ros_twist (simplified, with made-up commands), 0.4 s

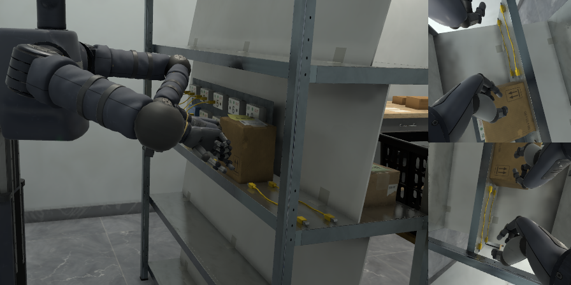R 504 -87 120, 67 -47 -57, 57 82 0, 12, tips 15 27 124, 15 66 126, 6 44 74, -10 40 66, -21 39 59. L 492 142 118, 41 71 -57, -87 50 0, 12, tips 15 -27 125, 15 -66 126, 7 -43 74, -10 -40 66, -22 -39 60. Base. Camera 368 -1298 453, 8 97 -21, 100 -7 5

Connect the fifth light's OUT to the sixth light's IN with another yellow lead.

right_twist: {linear: {x: 0.007, y: 0.000, z: -0.001}, angular: {x: 0.00, y: 0.01, z: 0.00}}
right_gripper: {position: 0.012}
right_thumb: {thumb_x: 0.000, thumb_y: 0.000, thumb_z: 0.000}
right_index: {index_x: 0.000, index_y: 0.000, index_z: 0.000}
right_middle: {middle_x: 0.000, middle_y: 0.000, middle_z: 0.000}
right_ring: {ring_x: 0.000, ring_y: 0.000, ring_z: 0.000}
right_little: {little_x: 0.000, little_y: 0.000, little_z: 0.000}
left_twist: {linear: {x: 0.007, y: 0.000, z: 0.000}, angular: {x: 0.00, y: 0.01, z: 0.00}}
left_gripper: {position: 0.012}
left_thumb: {thumb_x: 0.000, thumb_y: 0.000, thumb_z: 0.000}
left_index: {index_x: 0.000, index_y: 0.000, index_z: 0.000}
left_middle: {middle_x: 0.000, middle_y: 0.000, middle_z: 0.000}
left_ring: {ring_x: 0.000, ring_y: 0.000, ring_z: 0.000}
left_little: {little_x: 0.000, little_y: 0.000, little_z: 0.000}
cmd_vel: {linear: {x: 0.083, y: 0.000}, angular: {z: -0.001}}
